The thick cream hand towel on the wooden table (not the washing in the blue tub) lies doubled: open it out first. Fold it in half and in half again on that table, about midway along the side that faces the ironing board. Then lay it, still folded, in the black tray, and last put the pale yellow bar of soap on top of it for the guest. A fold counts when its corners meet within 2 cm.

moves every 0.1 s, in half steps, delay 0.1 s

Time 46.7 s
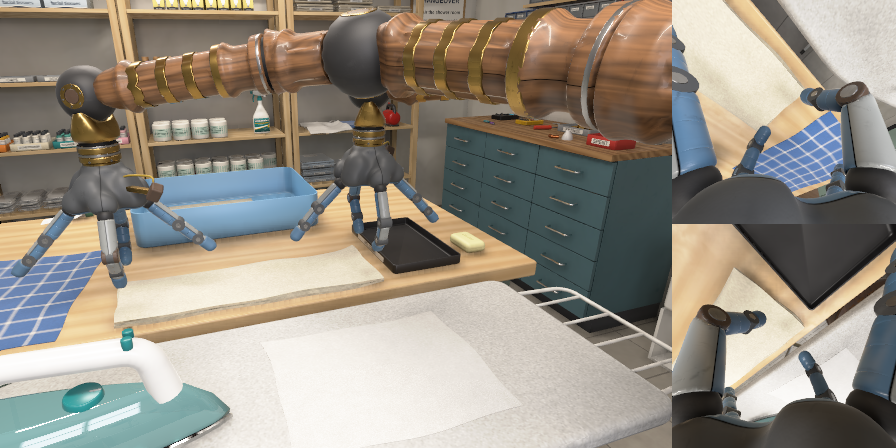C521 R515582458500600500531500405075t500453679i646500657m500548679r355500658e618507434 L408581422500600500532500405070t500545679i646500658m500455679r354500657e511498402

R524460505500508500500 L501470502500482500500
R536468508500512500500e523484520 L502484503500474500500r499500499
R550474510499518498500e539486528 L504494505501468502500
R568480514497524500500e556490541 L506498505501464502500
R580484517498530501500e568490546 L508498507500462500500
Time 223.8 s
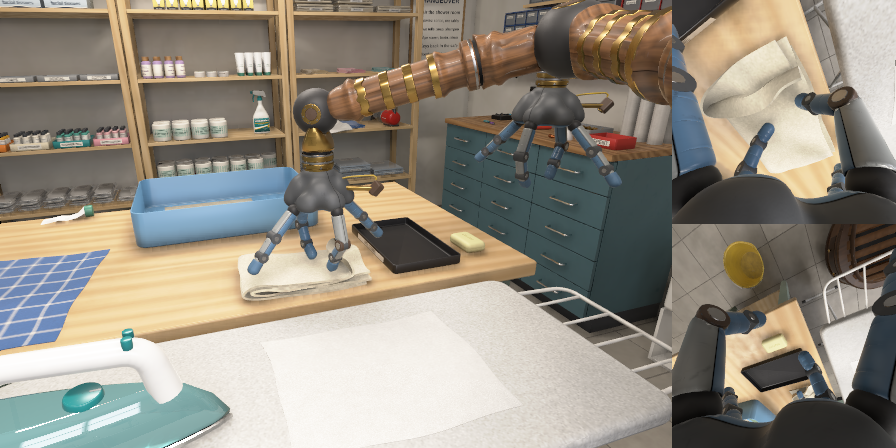C521 R606561480500600500421500438075t500453679i646500658m500547679r354500658e708506462 L492594453501600499558499418051t500535679i646500658m500465679r354500657e587495424

L528498507501502502500
L528498507501504502500
L528498507
L528498507500502500500
L525500506503506500500
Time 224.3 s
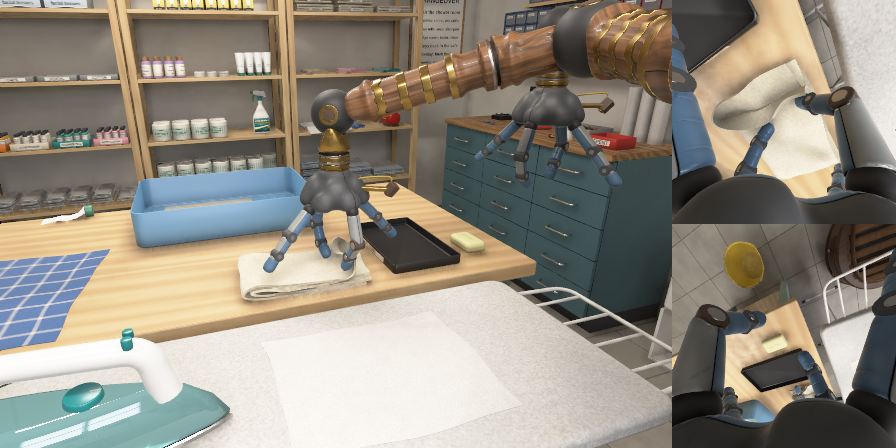C521 R606561480500600500421500438075t500453679i646500658m500547679r354500658e708506462 L500594456500600499556500417051t500535679i646500658m500465679r354500657e595495424

L522500506505512504500e522496496
L521500504508518504500
L521500504508520504500
L520502503508520504500
L517504502508518504500
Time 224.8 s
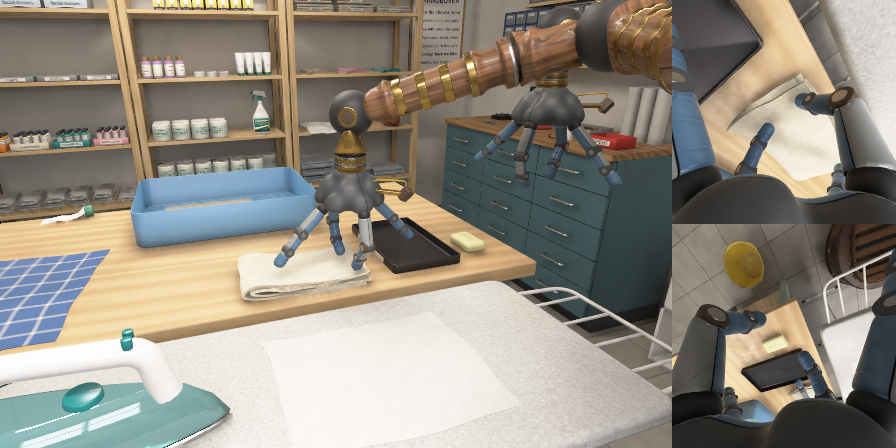C521 R606561480500600500421500438075t500453679i646500658m500547679r354500658e708506462 L505595458497600506543506410051t500535679i646500658m500465679r354500657e601493422

L514508502504514502500
L508510501500510500500
L506512501500508500500
L504510499499506498500
L503488498496504498500e491496502
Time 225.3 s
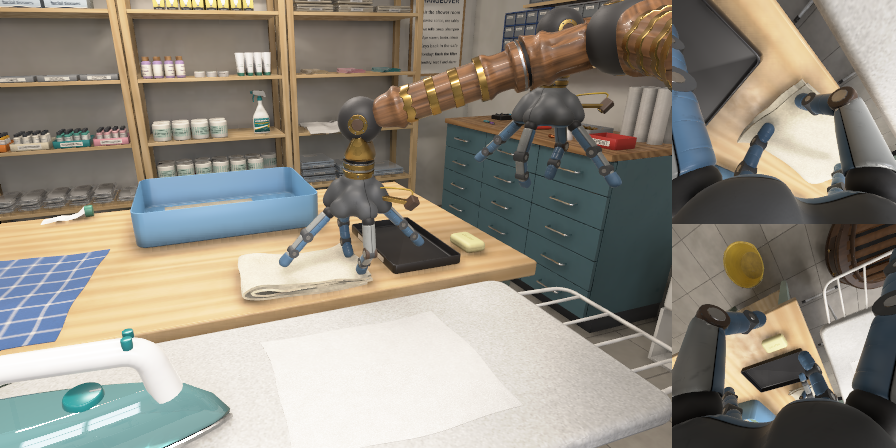C521 R606561480500600500421500438075t500453679i646500658m500547679r354500658e708506462 L508598459497600508532509406050t500535679i646500658m500465679r354500657e605494422

L502466499496500498500m500501500e488486501
L499454498496500498500e490482500
L496452498494500499500e490486500
L489450498494500499500e481484502
L482450499496500498500
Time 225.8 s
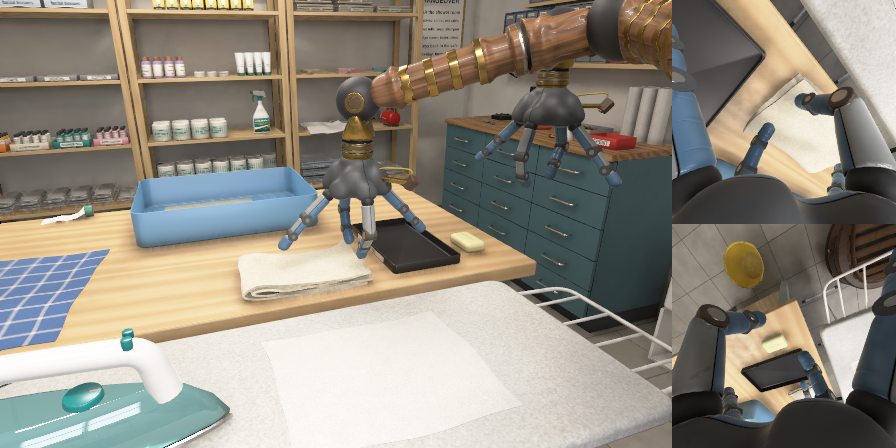C521 R606561480500600500421500438075t500453679i646500658m500547679r354500658e708506462 L508588459498600504531504405049t500534679i646500658m500465679r354500657e604489421

L469450499496500498500
L463450498496500498500
L468458497
L476468498499500498500
L487482500
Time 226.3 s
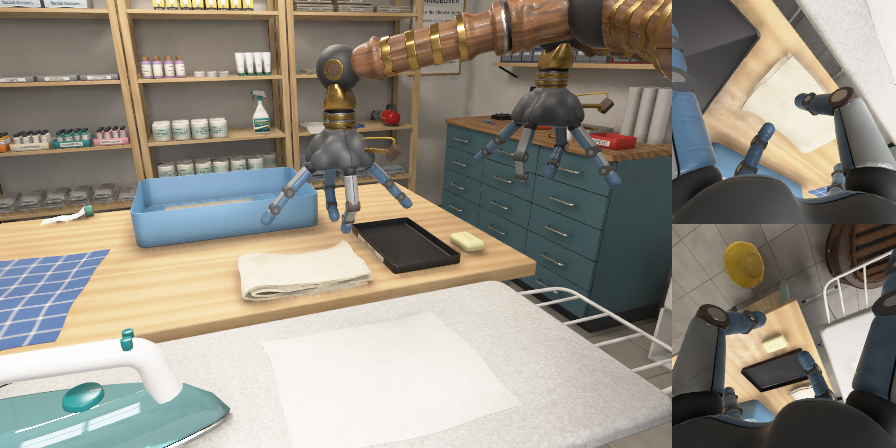C521 R606561480500600500421500438075t500453679i646500658m500547679r354500658e708506462 L500575459500600500531501405049t500534679i646500658m500466679r354500657e597485422

hold
L500500497
Le493498500
hold
hold
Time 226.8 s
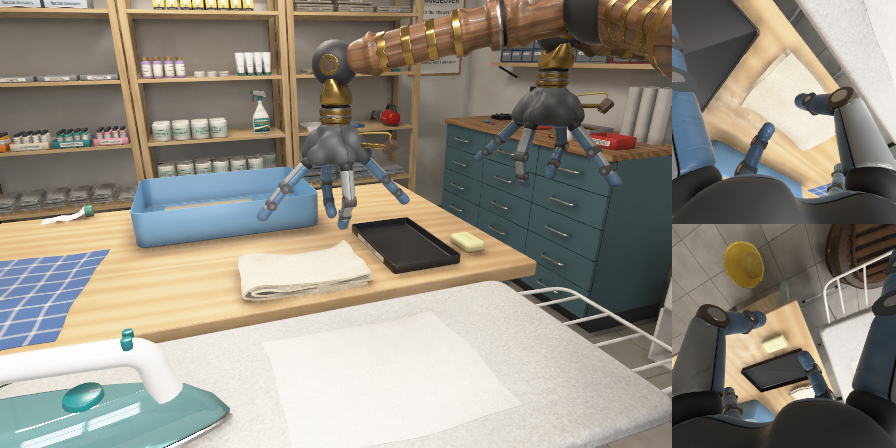C521 R606561480500600500421500438075t500453679i646500658m500547679r354500658e708506462 L500574459500600500531500405049t500534679i646500658m500466679r354500657e595483422

L493502498t500503500m500497500
L488508497t500509500m500491500
L486510495t500514500m500486500
L486510495t500517500m500482500
L486510495t500518500m500481500
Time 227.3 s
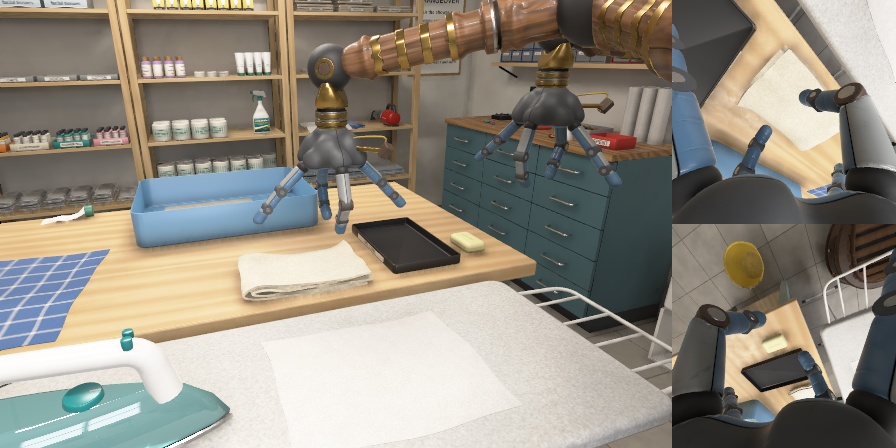C521 R606561480500600500421500438075t500453679i646500658m500547679r354500658e708506462 L497576459500600500531500405070t500545679i646500658m500456679r354500657e593484422

L486510498t500518500m500481500
L486510498t500518500m500481500
L486510495t500518500m500481500
L486510495t500518500m500481500
L488510497t500518500m500481500
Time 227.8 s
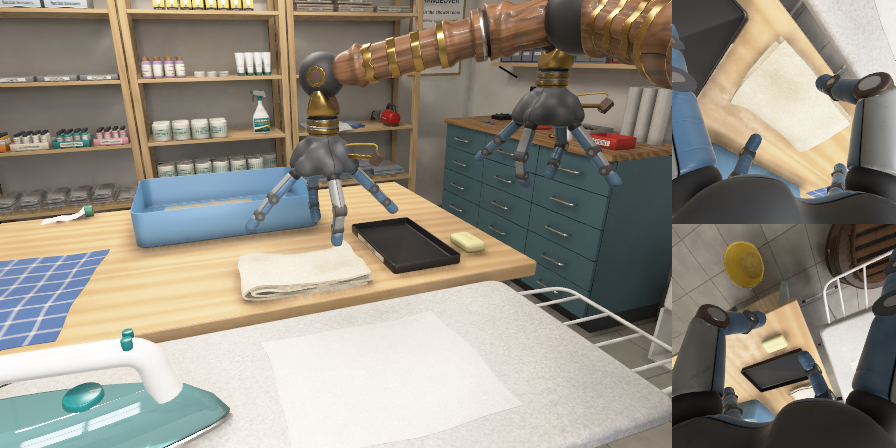C521 R606561480500600500421500438075t500453679i646500658m500547679r354500658e708506462 L493579459500600500531500405126t500573679i646500658m500428679r354500657e590487423

L488510497t500517500m500481500
L488510497t500515500m500481500
L486510495t500513500m500486500
L486510495
L488510497t500505500
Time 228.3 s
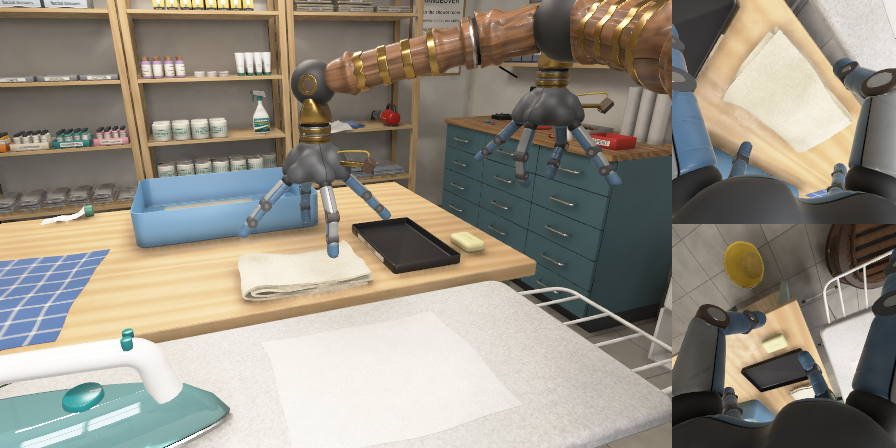C521 R606561480500600500421500438075t500453679i646500658m500547679r354500658e708506462 L490582458500600500531500405177t500598679i646500658m500401679r354500657e586489424

L488510497e481508502
L486510498
L486508498
L486510495
L486510495
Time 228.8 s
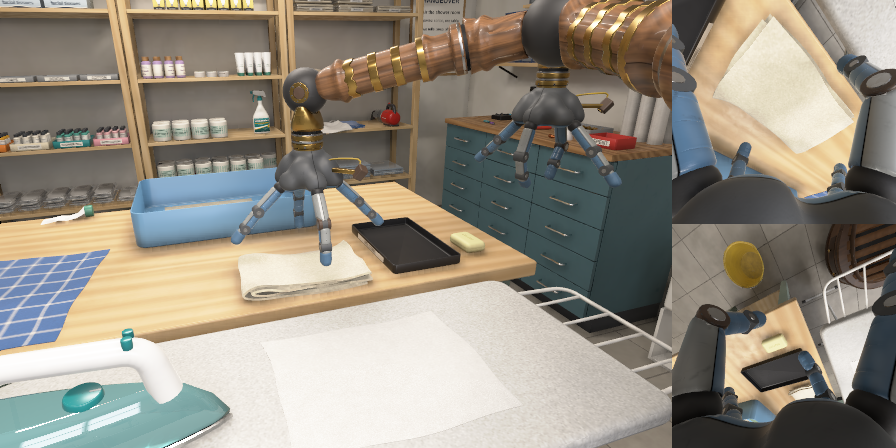C521 R606561480500600500421500438075t500453679i646500658m500547679r354500658e708506462 L486585458500600500531500405182t500601679i646500658m500400679r354500657e582491424

L488510497
L488508497
L489508496
L492506496
L496502498
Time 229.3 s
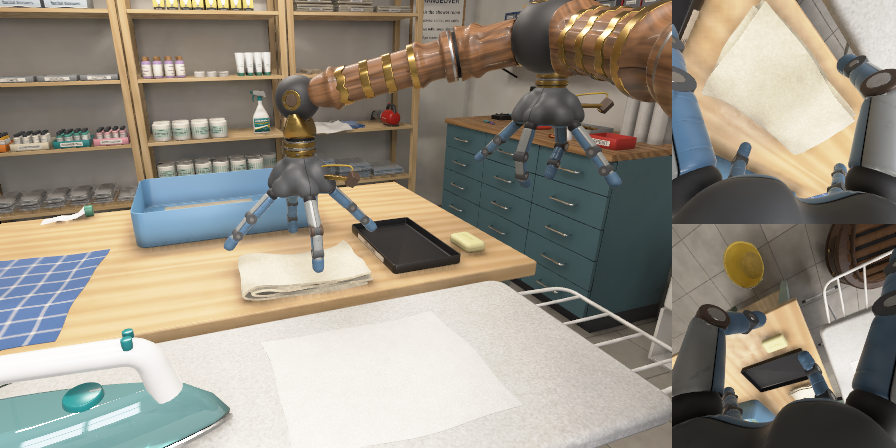C521 R606561480500600500421500438075t500453679i646500658m500547679r354500658e708506462 L483588458500600500531500405182t500601679i646500658m500400679r354500657e579493425

hold
L500498497
hold
L500502497
L499516498
L499530498e487522502
L499536498e487524502
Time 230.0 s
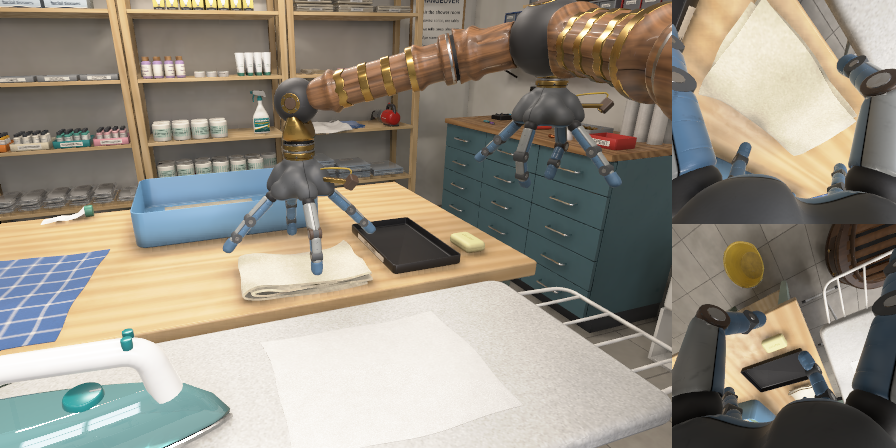C521 R606561480500600500421500438075t500453679i646500658m500547679r354500658e708506462 L482590458500600500531500405182t500601679i646500658m500400679r354500657e578495425

L499538498e487528502
L499536498e488524501
L499530498
L499516496
hold
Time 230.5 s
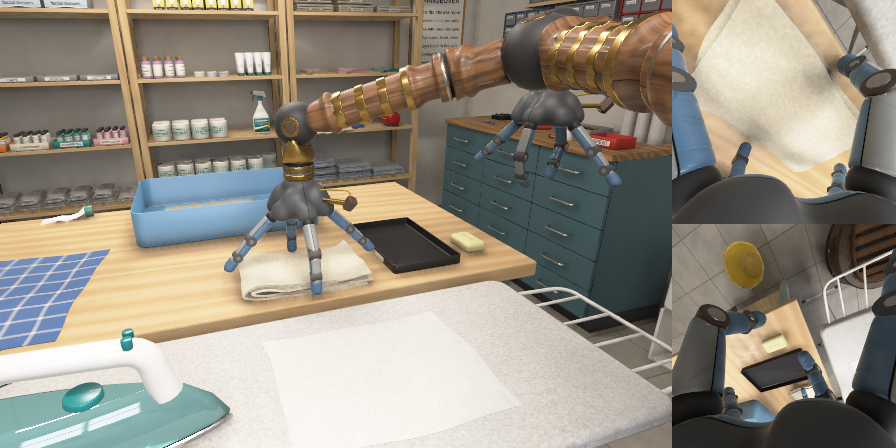C521 R606561480500600500421500438075t500453679i646500658m500547679r354500658e708506462 L482600458500600500531500405182t500601679i646500658m500400679r354500657e576500425

L500498497
Lt500496500m500502500
Lt500490500m500508500
Lt500488500m500511500
Lt500491500m500511500
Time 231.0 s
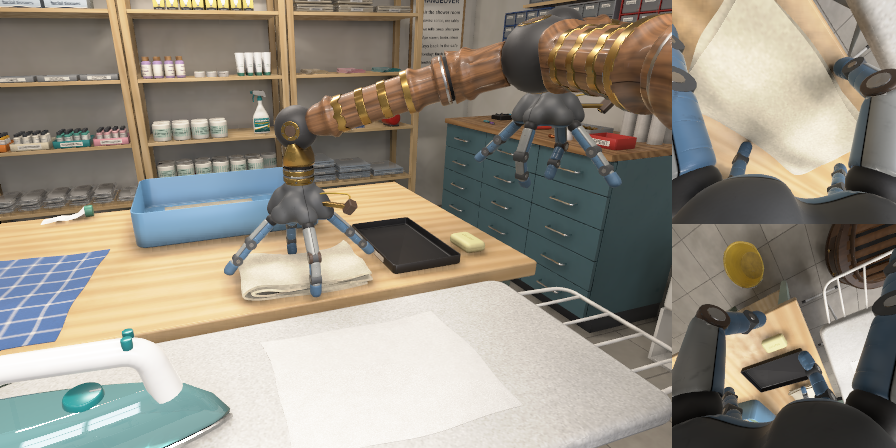C521 R606561480500600500421500438075t500453679i646500658m500547679r354500658e708506462 L482601458500600500531500405171t500595679i646500658m500404679r354500657e576500425

Lt500494500m500511500
Lt500496500m500511500
Lt500495500m500511500
Lt500493500m500511500
Lt500492500m500512500
